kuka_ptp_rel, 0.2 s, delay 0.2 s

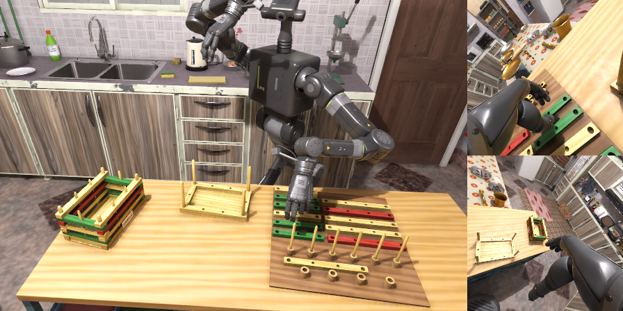R joints 128 8 -71 88 -90 109 -100, 366 49 503, 0 0 -100, 100 0 0, 96, tips 15 -12 123, 21 106 124, 4 106 125, -13 107 122, -28 104 102. L joints -1 65 5 114 38 -80 54, 409 481 95, 0 0 -100, -83 -56 0, 30, tips 15 -24 125, 24 -69 126, 6 -69 126, -10 -40 66, -22 -39 60. Torso joints 351. Base. Camera 1053 952 806, -54 -65 -54, -78 63 2

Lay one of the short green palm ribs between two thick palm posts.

L: PTP_REL {A1 -1.46, A2 -0.94, A3 -0.18, A4 -1.36, A5 -1.69, A6 2.56, A7 -0.01}
L: GRIP(29.7)
